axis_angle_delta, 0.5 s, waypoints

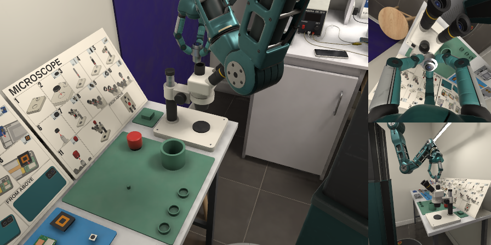R 381 -118 303, 0 1 -100, -46 89 1, 27, tips 0 -23 151, 19 11 152, -18 10 152. Base. Camera -138 462 677, 55 -55 -63, -72 -69 -1

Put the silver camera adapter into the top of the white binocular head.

position: 0.6 -1.8 -0.8; rotation: -0.05 -0.33 -0.94 0.8; gripper: 1.2; thumb: 0.0 2.2 -1.1; index: -2.8 -1.7 -1.8; middle: 2.8 -1.6 -1.8
base: 0.0 0.0 0.0
